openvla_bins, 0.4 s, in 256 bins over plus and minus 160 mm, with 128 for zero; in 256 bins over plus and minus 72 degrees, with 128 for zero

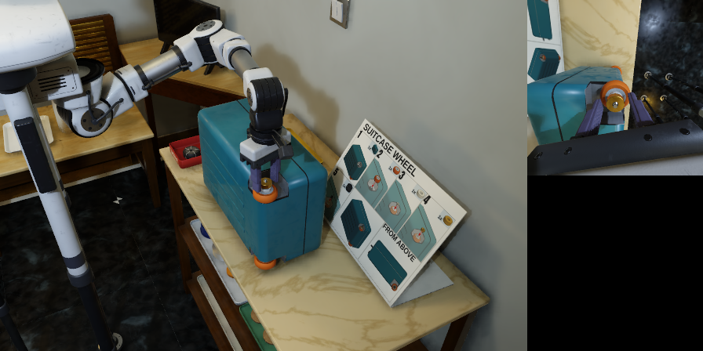R 5 13 1139, 0 79 62, -74 42 -53, 44. Base. Camera 1006, 0 -78 -62

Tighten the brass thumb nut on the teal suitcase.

128 128 128 128 128 128 80 128 128 128
